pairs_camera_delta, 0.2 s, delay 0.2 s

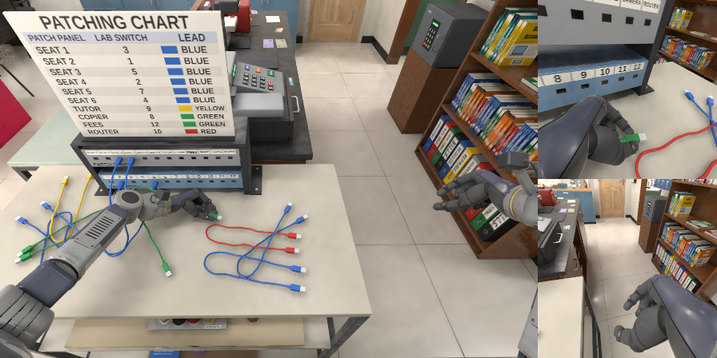R 371 42 554, -45 37 81, 53 -62 58, 15, tips 15 25 124, 15 68 125, 6 43 74, -10 40 66, -22 39 59. L -175 109 792, 68 61 40, -24 71 -66, 1, tips 15 -35 125, 16 -58 126, 7 -43 70, -10 -40 61, -21 -40 56. Base. Head 0 47. Camera 1493, 0 -68 -73

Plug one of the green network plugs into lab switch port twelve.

R: position x=+0 y=+0 z=+0 thumb thumb_x=+0 thumb_y=+0 thumb_z=+0 index index_x=+0 index_y=-1 index_z=+0 middle middle_x=+0 middle_y=+0 middle_z=+0 ring ring_x=+0 ring_y=+0 ring_z=+0 little little_x=+0 little_y=+0 little_z=+0 | L: position x=+0 y=-12 z=-12 rotation rx=+0.0 ry=+0.0 rz=-0.1 grip=-1 thumb thumb_x=+2 thumb_y=-16 thumb_z=-5 index index_x=+2 index_y=+17 index_z=-6 middle middle_x=+0 middle_y=+0 middle_z=-4 ring ring_x=+0 ring_y=+0 ring_z=-3 little little_x=+0 little_y=-1 little_z=-3 | base forward=+0 left=+0 turn_left=+0.0 | head pan=-0.2 tilt=-0.1
